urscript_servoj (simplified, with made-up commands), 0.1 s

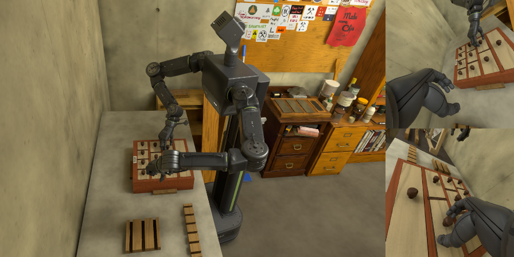R joints 69 33 -114 125 16 -58 84, 350 4 96, -6 9 -99, 82 58 0, 43, tips 12 11 104, 20 67 105, 6 66 105, -8 33 53, -18 33 48. L joints 69 71 -76 94 113 -61 -57, 492 312 231, 0 0 -100, -34 94 0, 30, tips 12 -18 104, 20 -60 105, 5 -61 105, -9 -34 56, -18 -33 50. Torso joints 868. Base. Camera 698 1030 1068, -34 -72 -61, -93 36 9
right: servoj([1.1960, 0.5684, -1.9831, 2.1851, 0.2757, -1.0184, 1.4726])
right: rq_move(118)
right: set_thumb([0.012, 0.011, 0.104])
right: set_index([0.020, 0.067, 0.105])
right: set_middle([0.006, 0.066, 0.105])
right: set_ring([-0.008, 0.033, 0.053])
right: set_little([-0.018, 0.033, 0.048])
left: servoj([1.2058, 1.2413, -1.3293, 1.6441, 1.9801, -1.0642, -0.9917])
left: rq_move(159)
left: set_thumb([0.012, -0.018, 0.104])
left: set_index([0.020, -0.060, 0.105])
left: set_middle([0.005, -0.061, 0.105])
left: set_ring([-0.009, -0.034, 0.056])
left: set_little([-0.018, -0.033, 0.050])
set_torso([0.868])
set_base([0.000, 0.000, 0.0000])

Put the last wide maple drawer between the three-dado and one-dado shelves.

right: servoj([1.2656, 0.5890, -1.9447, 2.2726, 0.3688, -1.0715, 1.4541])
right: rq_move(154)
right: set_thumb([0.013, 0.025, 0.103])
right: set_index([0.020, 0.063, 0.105])
right: set_middle([0.006, 0.062, 0.105])
right: set_ring([-0.008, 0.034, 0.054])
right: set_little([-0.017, 0.032, 0.049])
left: servoj([1.2061, 1.2429, -1.3289, 1.6459, 1.9802, -1.0644, -0.9911])
left: rq_move(160)
set_base([0.000, 0.000, 0.0002])
